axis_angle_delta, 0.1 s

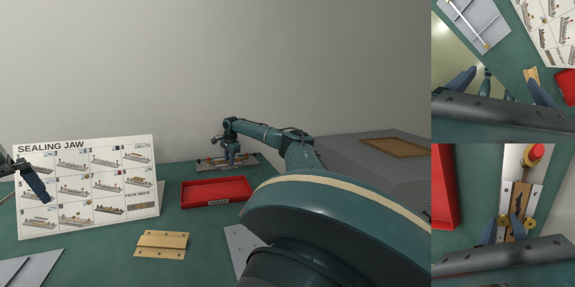R 425 -608 876, -1 0 -100, 94 -35 0, 32. L 479 43 1088, 0 0 -100, 0 -100 0, 110. Base. Head -51 28. Camera 86 -71 1313, 55 -69 -47, -78 -63 0

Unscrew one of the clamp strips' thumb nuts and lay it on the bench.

right position: 0.0 0.0 0.0; rotation: -0.01 0.01 -1.00 28.6; gripper: 3.8
base: 0.0 0.0 0.0
